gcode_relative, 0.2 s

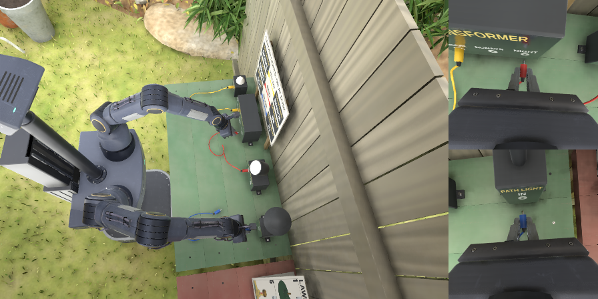R 644 -300 52, 50 2 -86, 5 -100 0, 14. L 632 189 57, 50 2 -87, 5 -100 0, 13. Base. Camera 471 -425 1315, 8 38 -92, 100 -9 5

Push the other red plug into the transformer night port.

T1 G91 G1 X0.0 Y0.0 Z0.0 A0.0 B0.0 C0.0 S0.0
T2 G91 G1 X5.2 Y0.3 Z0.5 A0.0 B0.0 C0.0 S0.0
